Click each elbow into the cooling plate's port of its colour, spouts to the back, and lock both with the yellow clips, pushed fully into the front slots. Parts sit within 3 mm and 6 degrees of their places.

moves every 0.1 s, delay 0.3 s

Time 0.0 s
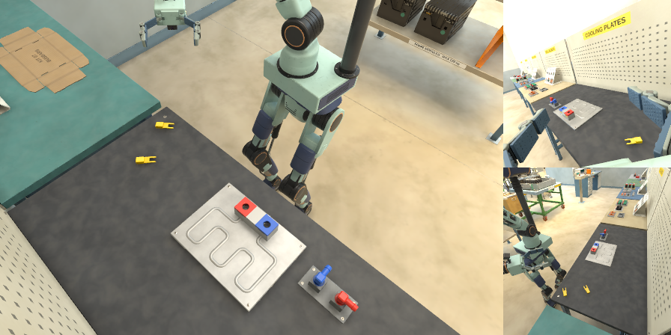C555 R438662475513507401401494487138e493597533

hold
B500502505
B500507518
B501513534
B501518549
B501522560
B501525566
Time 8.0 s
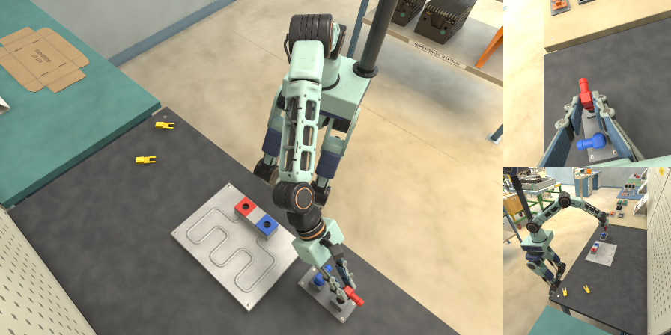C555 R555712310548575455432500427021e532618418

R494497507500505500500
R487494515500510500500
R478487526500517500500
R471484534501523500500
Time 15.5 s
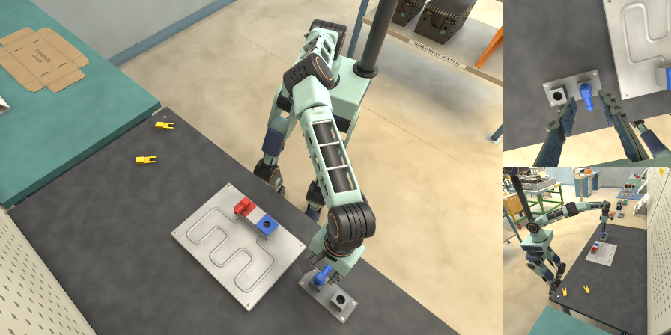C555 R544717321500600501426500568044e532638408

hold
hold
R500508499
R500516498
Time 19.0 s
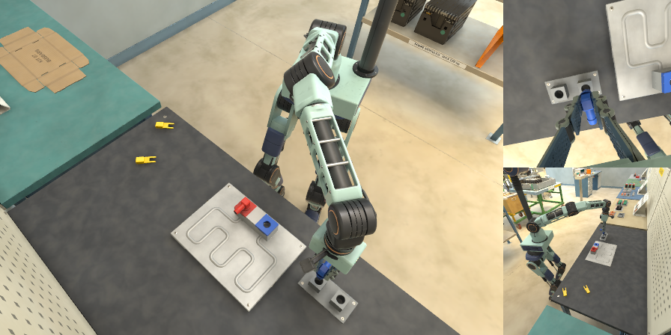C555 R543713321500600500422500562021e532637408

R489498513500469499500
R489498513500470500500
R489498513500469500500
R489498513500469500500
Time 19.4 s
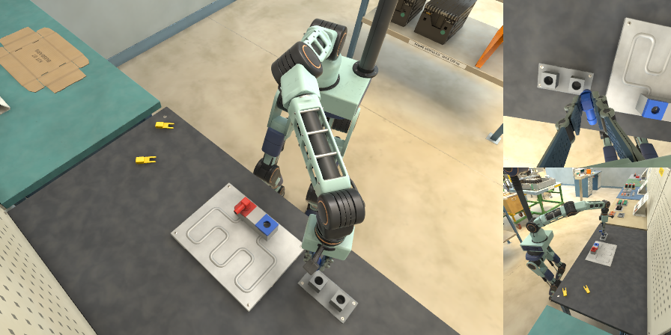C555 R539712326500600500403500524021e524633412

R489497513501469499500
R489497513501470499500
R489498512500470500500
R489498512500469500500
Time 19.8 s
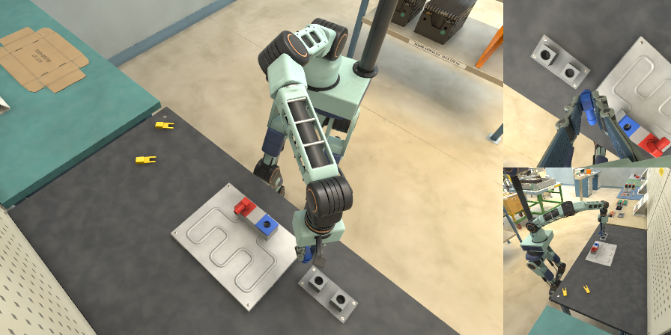C555 R534712332499600500403499477021e516630418

R489497513501469500500
R489497513501469500500
R489498513500469500500
R489498513500470500500
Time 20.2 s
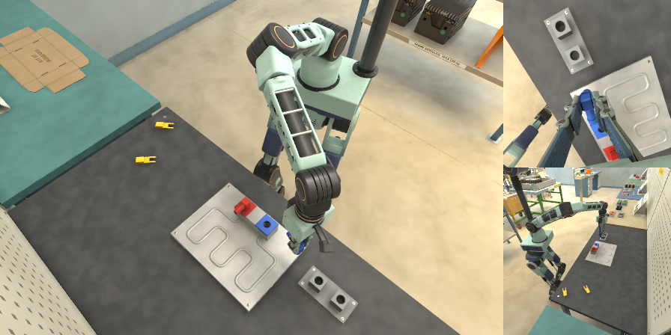C555 R529711337500600500423500436021e510629422

R489497513501470499500
R489497512501469500500
R489498512500469500500
R489498513500470500500
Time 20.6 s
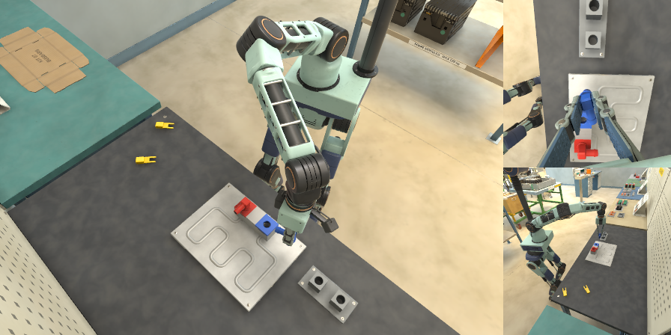C555 R524710343499600500461500408021e504628428

R488498513500470500500
R489499513501469500500
R489500513501470500500
R489500512501470500500
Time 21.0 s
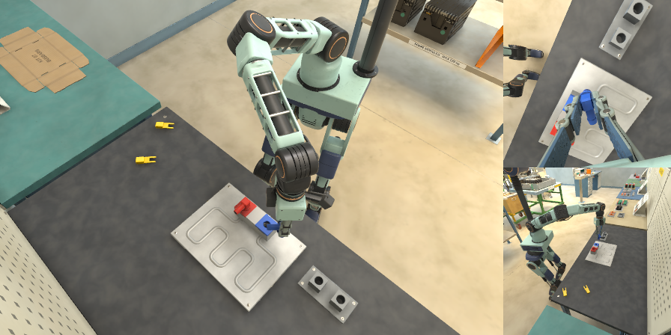C555 R519708348499600500506500400021e498628433

R489502513500472499500
R489504513500476500500
R491507509500482500500
R496509505501489500500
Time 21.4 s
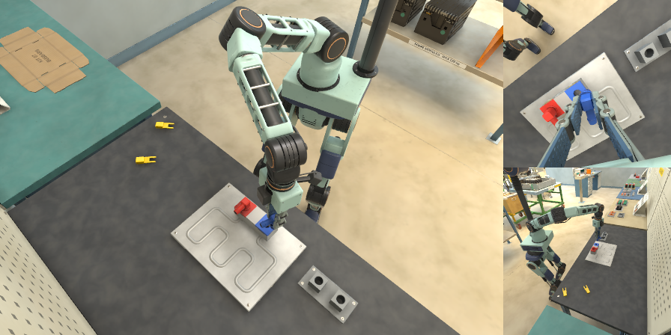C555 R514708354499600500551500414021e493629439

R499506501501495500500
R500502500
hold
hold
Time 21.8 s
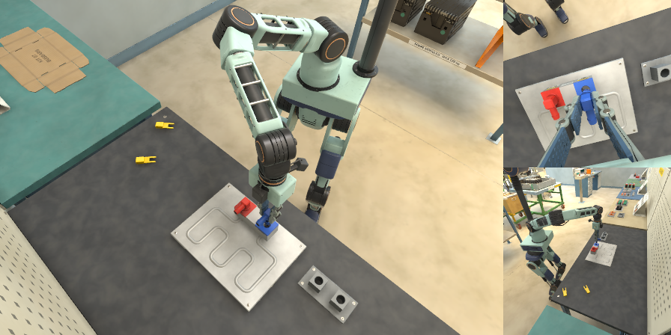C555 R511711358500600500572500431021e488631443

R499505501499500500500
R499510502498501500500
R499511502
R499509501
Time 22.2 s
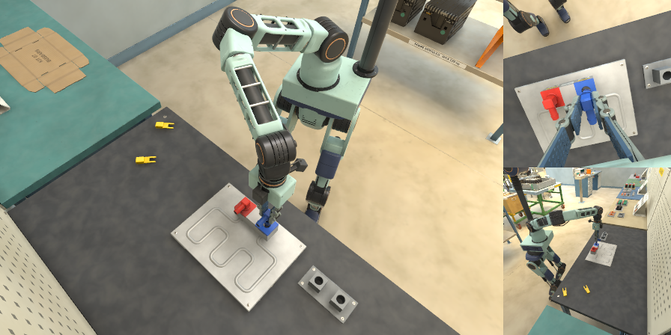C555 R511712358500600500573500432021e488631443

R500510500
R500512500
R500514499
R500515499
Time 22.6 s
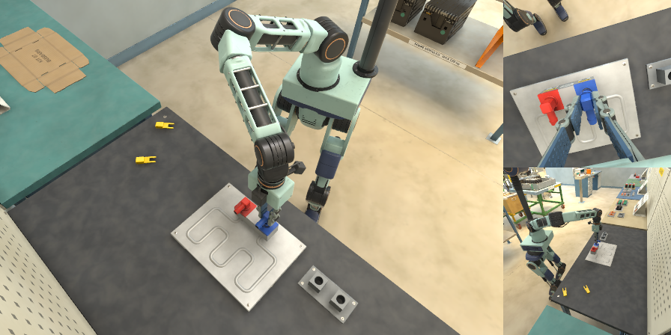C555 R510716358500600498573499431021e487633444

R500513499
R500509500
R500507499
hold
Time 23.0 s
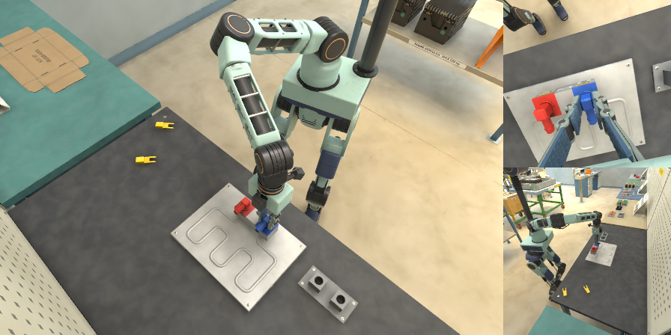C555 R510722358500600499573499431021e486635443

hold
R500503499
R500499500
R500498500
hold
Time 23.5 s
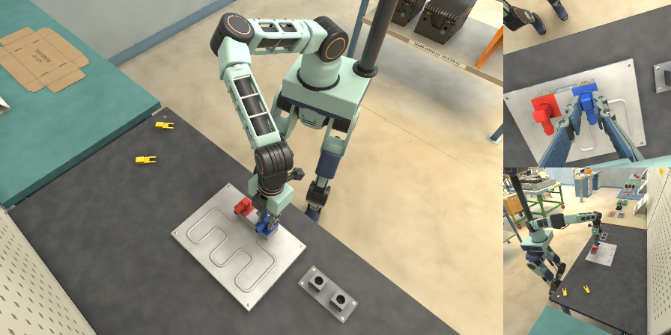C555 R510723358499600499573499431021e486636442

hold
R500499499
R500500499
R500501499
R500502499500500500517
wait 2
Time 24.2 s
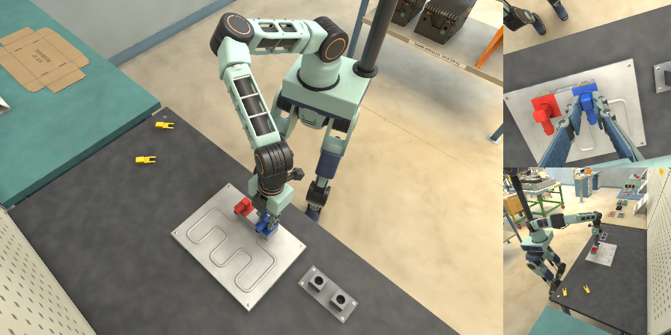C555 R510723358500600499573499431021e486636443

hold
hold
hold
R499491501
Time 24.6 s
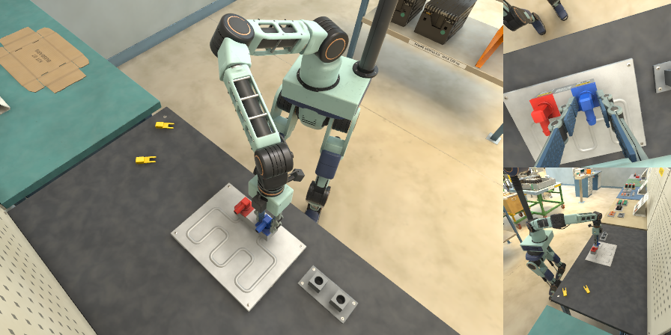C555 R510723358500600499573499431038e486636442

R498481502
R491469506500501500500e498489512
R482462511500503500500
R471467519500506500500
R464476524500508500500
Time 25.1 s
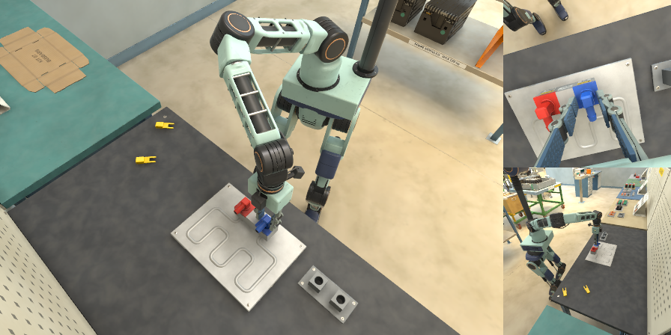C555 R510719359499600499573499431038e487634443

R459486526501508500500
R456491527501509500506
R455496528501509500500
R456499528501508500500
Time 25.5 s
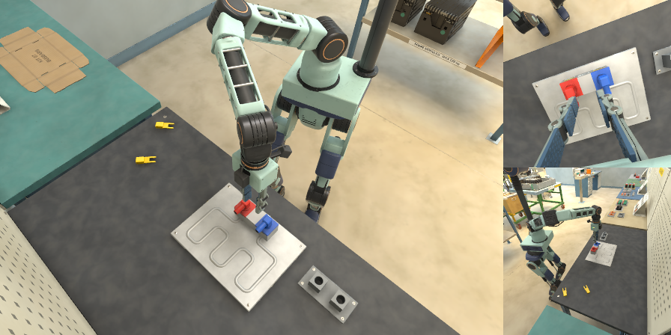C555 R498705366499600498567499426038e484628454

R455501528501508500500
R456503527500509500500
R456505527500509500500
R456506527500508500500
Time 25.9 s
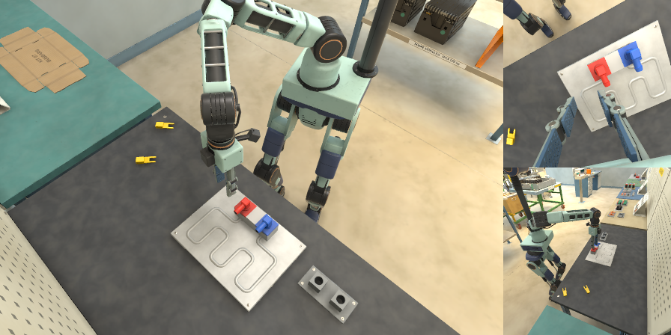C555 R479703378499600499557499418044e480626467

R456507527501508500500e493510518
R456508527501508500500
R456509527500509501500
R456510527500509501500
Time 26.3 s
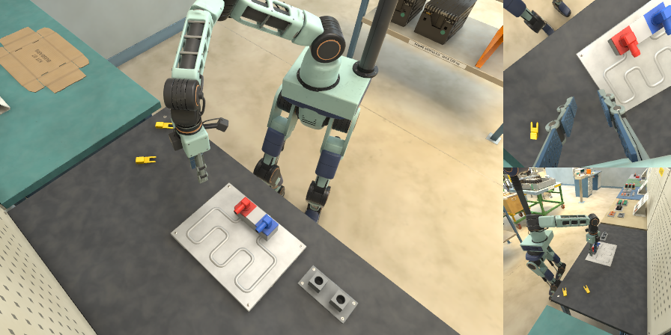C555 R459705390500600499546499411044e477628477

R457511526500508500500
R457512526500508500500
R457514527501509500500
R458515526501509501500
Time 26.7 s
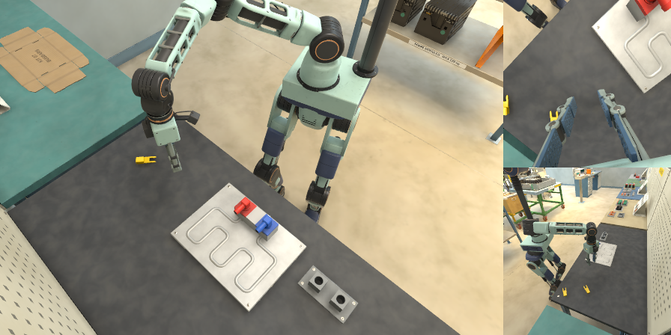C555 R439709402500600499533499406044e474632484

R458518525500508501500
R459520524500508501500
R465523521500507501500
R473525516500506501500
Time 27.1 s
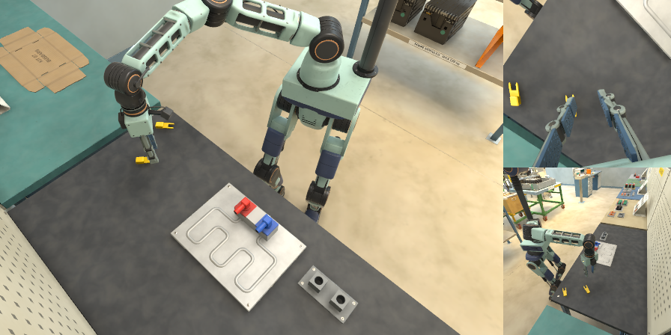C555 R420715413501600500521500402044e471639485

R484522509500504501500
R494515502
R498507500
R500502500
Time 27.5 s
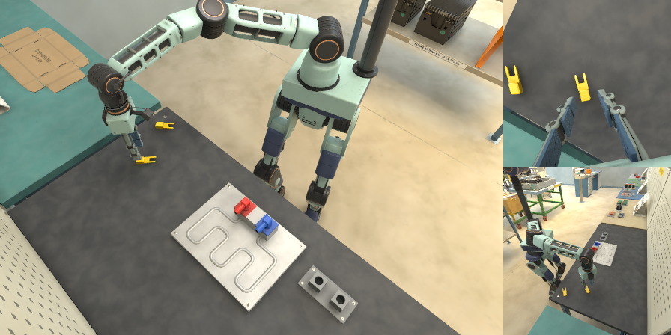C555 R405724423501600500510499401044e469648483

hold
hold
R500507500500501500500
R500515500
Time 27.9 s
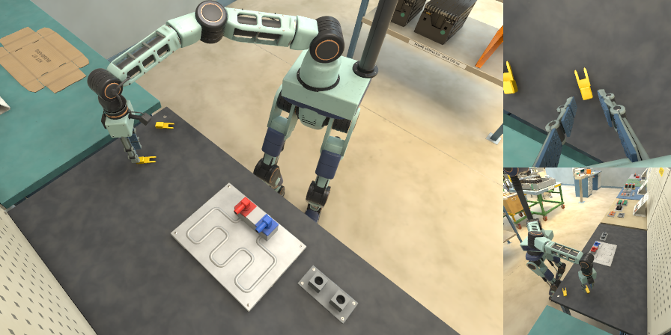C555 R403729424500600500509500400044e468650483

R500519500
R500517500500500500487
R500513500
R500508500
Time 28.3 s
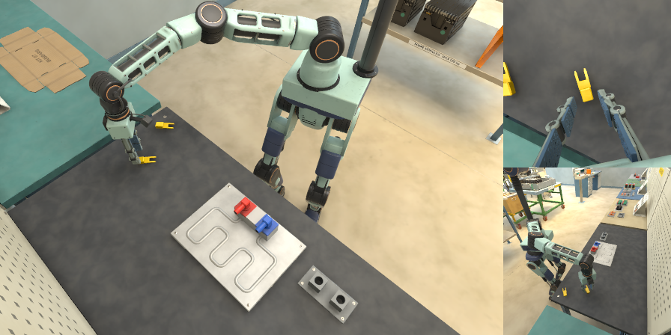C555 R403732424500600500508500400044e468652483

hold
R500501500
R500500500500501500469
hold
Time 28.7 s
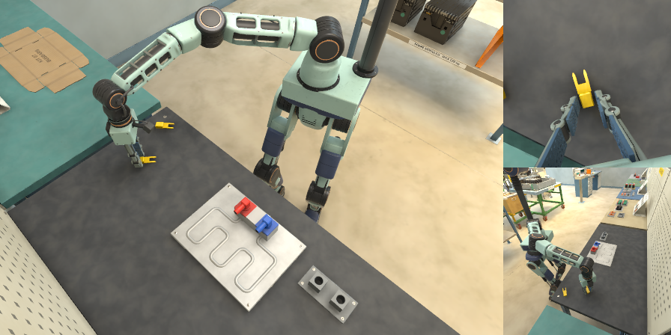C555 R403738424500600500508500400031e468654483

R499500500500500500500
hold
R500500500
hold
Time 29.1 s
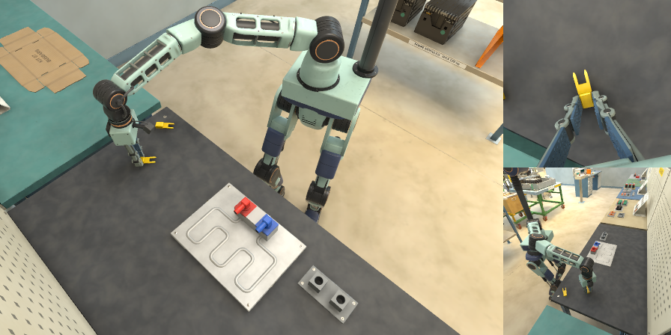C555 R403738424500600500508500400021e468655483

hold
hold
R500491500
R500482500
R500476500
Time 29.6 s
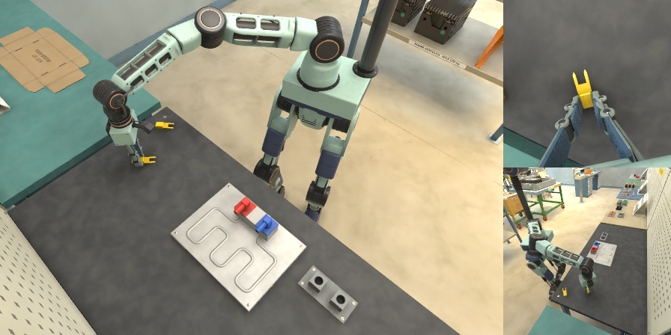C555 R403738424500600500508500400021e468655483

R500476500
R500484500
R501495500
hold
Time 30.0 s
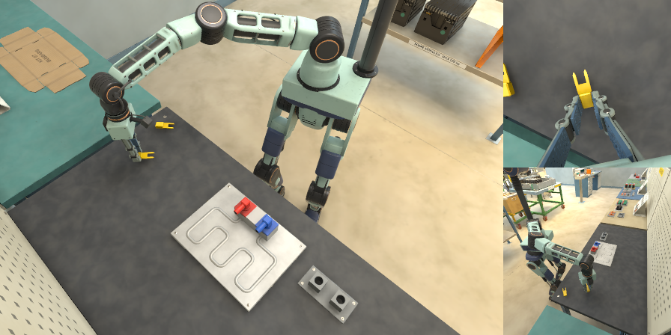C555 R403730424500600500508500400021e468651483

hold
R509500499500504500500
R520500497500509500500
R534499496500516500500
R547499495500522500500e506478525
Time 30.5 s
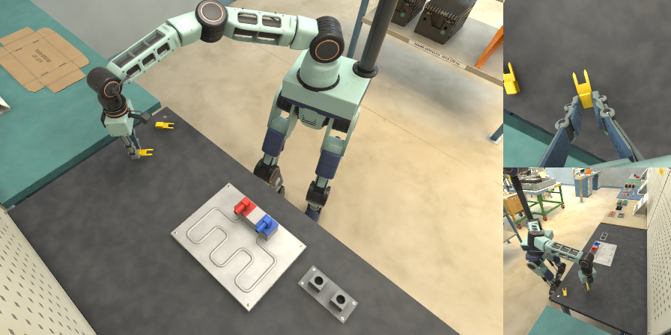C555 R403727424500600500508500400021e469649483

R555499494500525500500e507477522
R556500494500525499500
R555500493500525498500
R555500492500526498500
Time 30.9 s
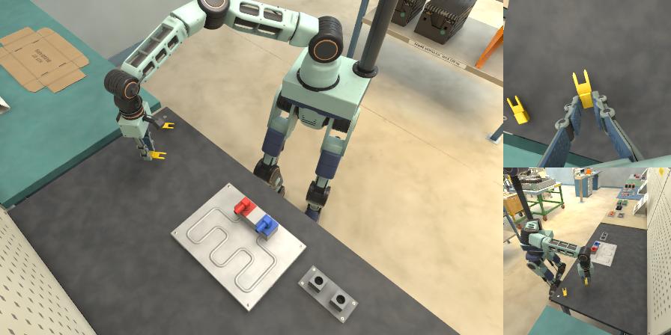C555 R417727422499600500485500401021e470642492

R555499491500527499500
R553499490500527499500
R554499487500528499500
R554500485500528499500
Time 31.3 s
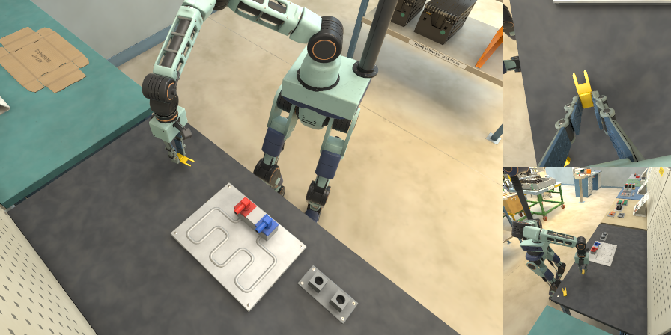C555 R442727419499600500448500414021e475631497

R553500484500529499500e511481482
R551499482500529500500e512482478
R550499480500529500500
R550499478500530499500
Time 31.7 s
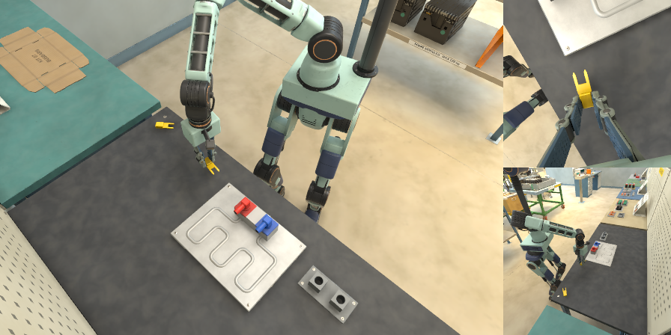C555 R465727414499600500418500443021e481620492

R548499476500530499500
R545499475500530500500
R544500473500530500500
R543500471500530500500
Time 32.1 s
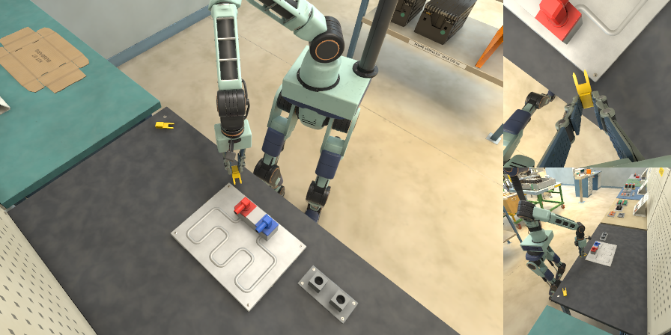C555 R488726405500600500401500484021e487611481

R542499468499530500500e518496464
R540499467499529500500
R536500469499526500500
R531501471499522500500
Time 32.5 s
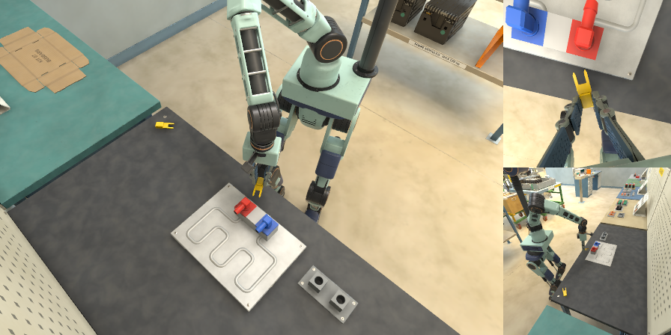C555 R508726393500600501404500529021e496606464

R521502478500515500500
R510503486500507500500
R503502494
hold
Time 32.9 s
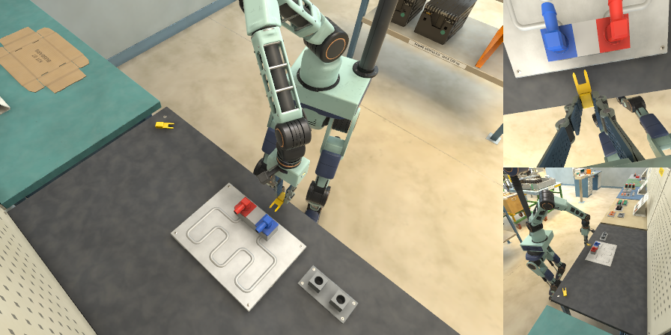C555 R524726380500600500423500564021e504607450

hold
hold
R495499495500500499500
R491499490
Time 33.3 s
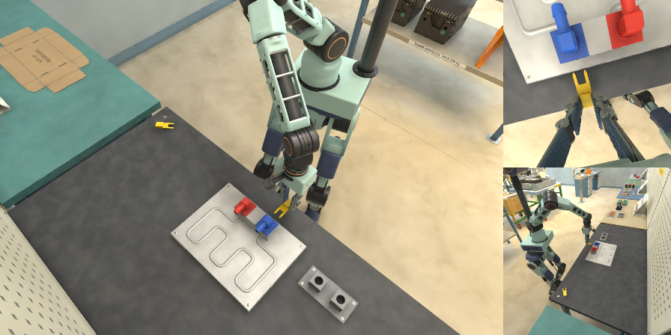C555 R527727376500600500427500568021e505608446

R491500491
R494501494
R497501496
R497501496
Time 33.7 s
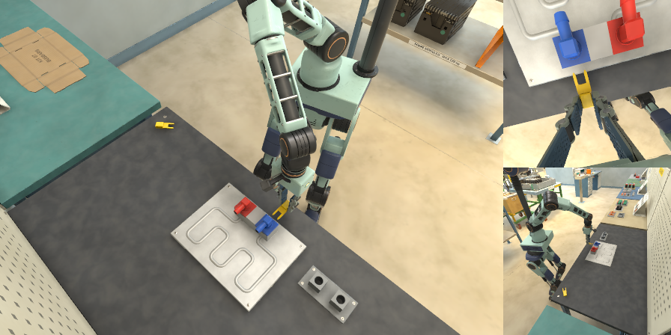C555 R525727374501600500427501568021e504609445

R495501495
R492500493
R489499489
R487499486
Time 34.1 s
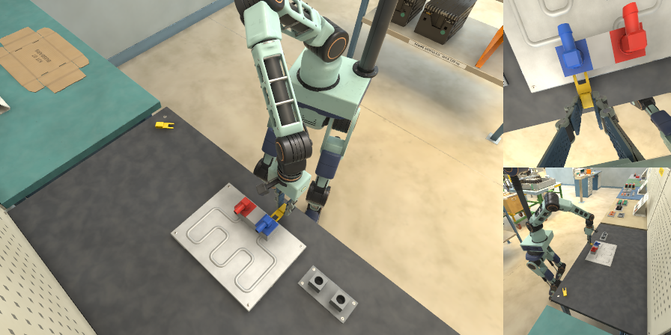C555 R523727372501600500427500568021e503611444

R488499487
R490499490
hold
R497499497
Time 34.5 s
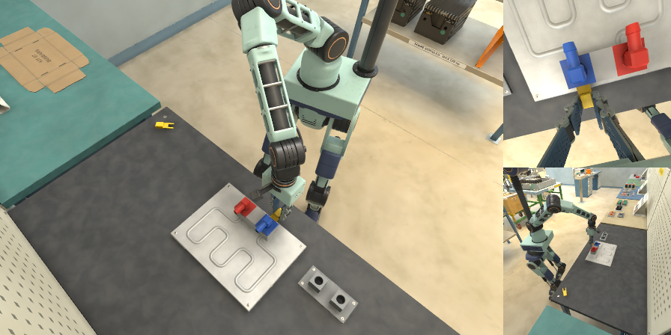C555 R519727367501600501427500568021e502614442

hold
hold
R498499498499500500514
R499500499499500500517
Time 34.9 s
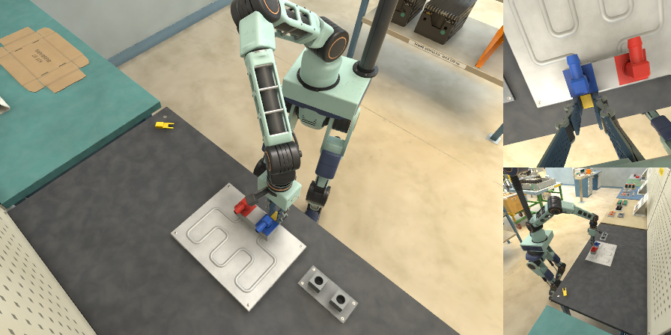C555 R517728365501600501427500568021e501616441

hold
hold
hold
R500500500
hold
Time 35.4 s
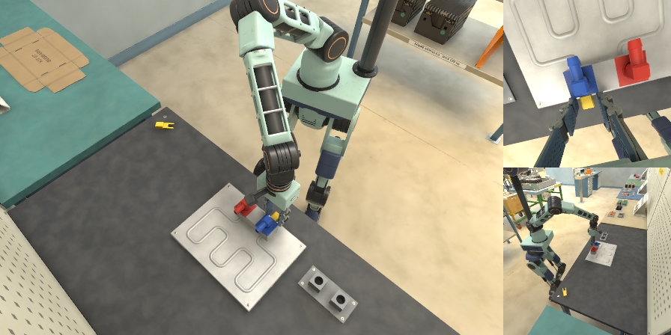C555 R516728365501600500427501568038e501615441

hold
R498491502
R494483506500499500500
R483479517500494500500
R472480528501488500500
R464484535500482500500
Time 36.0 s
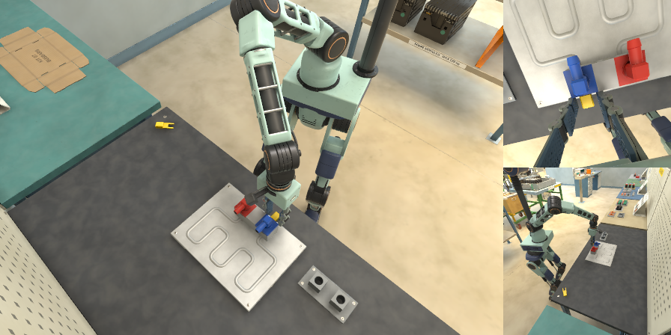C555 R516726365501600500427501568038e501615442

R462490538500476500500e482496541
R461494539501474500500
R461497538501474500506
R461498538500474500500
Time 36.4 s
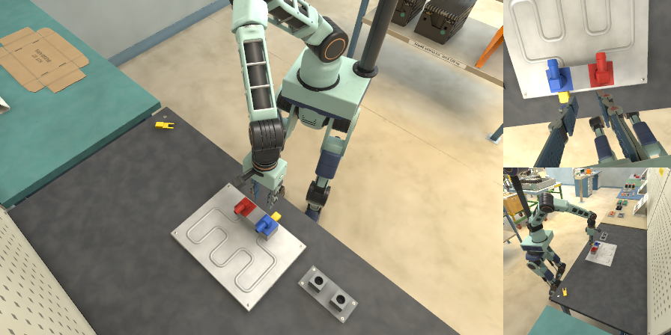C555 R505718376501600500416501555038e498609455

R461499538500474500500
R460500539501474500500
R461501538501474500500
R462502538501474499500
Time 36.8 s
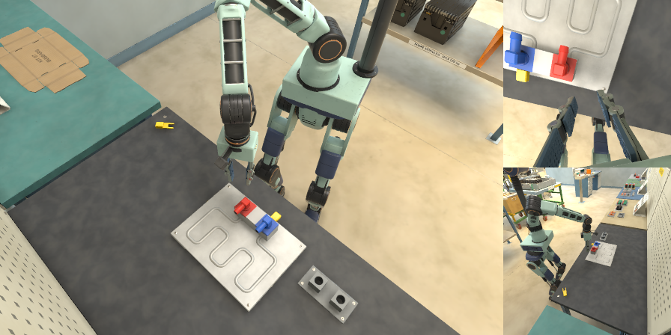C555 R488716392500600500402500518044e491609473

R461502538500474500500
R460502538500474500500e491515536
R461502538500474500500e492517534
R461504538500474500500e494517531
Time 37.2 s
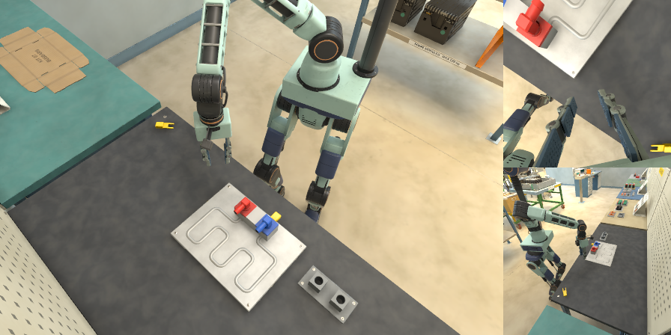C555 R470716409500600500402501479044e486612489

R461504538500474501500e495517528
R461504538500474500500
R460505538500474500500
R461506537500474501500
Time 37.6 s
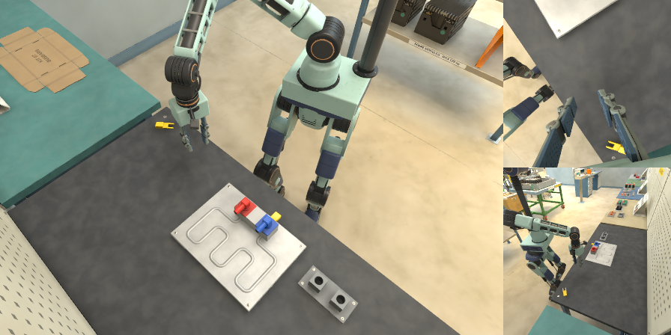C555 R453717426500600500418500443044e482619505

R461507537501474501500
R462508538501474500500
R462510536500475500500
R465512533500477501500
